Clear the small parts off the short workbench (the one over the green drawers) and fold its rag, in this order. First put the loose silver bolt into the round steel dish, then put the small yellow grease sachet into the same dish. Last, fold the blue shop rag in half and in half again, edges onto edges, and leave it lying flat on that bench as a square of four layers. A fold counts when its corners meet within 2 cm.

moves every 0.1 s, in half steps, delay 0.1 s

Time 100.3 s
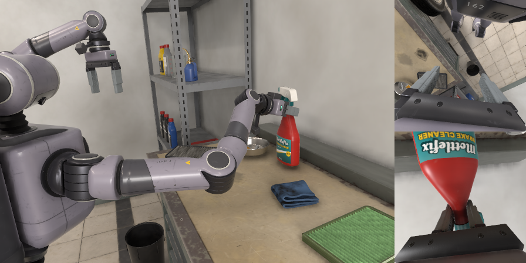C516 R581554478581532550448500585032e508567393 L423527472500600500411500545094e358500460

R527490424502512499490
R525490424500514500500
R525490424500514500500
R524496426500514498500
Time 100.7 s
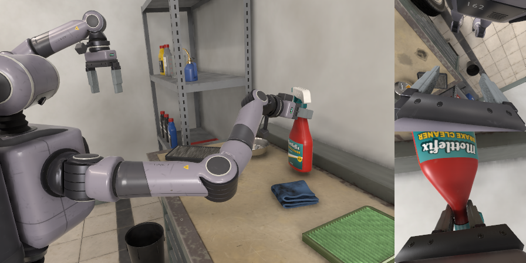C516 R587554462585531542456500590032e508566383 L423527471500600500411500545094e358500460

R523500431500512498500
R513504454500508500500
R506510475500504500500
R500516492
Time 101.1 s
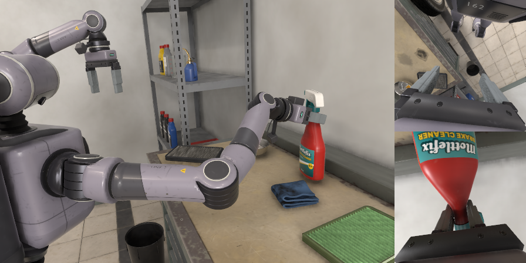C516 R591555451588531536462499593032e507565375 L424527471500600500411500545094e358500460

R499516496
R498508500
R498504500500500500522
hold
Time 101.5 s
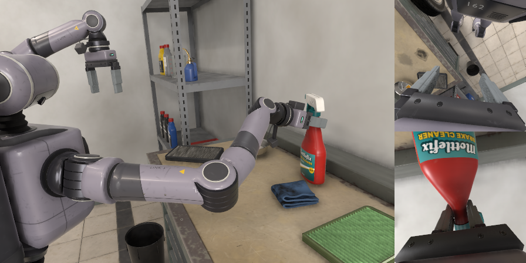C516 R591558450588530536463499593032e507566373 L423527471500600500411500545094e358500460

hold
R500504502
hold
hold
hold
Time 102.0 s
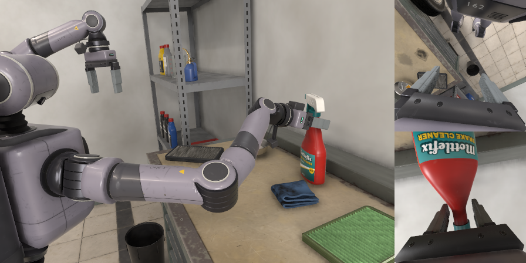C516 R591558450588530536463500593054e507566373 L423527471500600500411500545094e358500460

hold
R475500492
R451500480500500502500
R431504471494500517500
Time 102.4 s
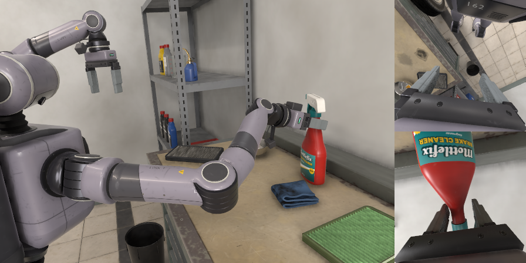C516 R586558448588531536463499593054e506565368 L423527471500600500411500545094e358500460

R421510471488502534500
R405512467480502549500
R398512463478500556500
R408510463480500551500
